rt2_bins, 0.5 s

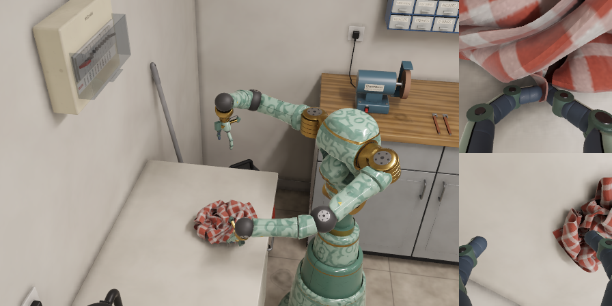R 333 -327 1143, 0 0 -100, 0 100 0, 67, tips 0 -39 97, 0 39 97. L 475 -75 915, -10 -52 -85, -98 19 0, 0, tips 0 8 94, 0 0 91. Camera 1179 923 2169, -46 -67 -58, -82 57 -1

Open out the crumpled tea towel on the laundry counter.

0 135 133 111 128 124 132 119 128 135 128 128 119 128 146 146 189 189 106 117 255 128 139 142 128 116 148
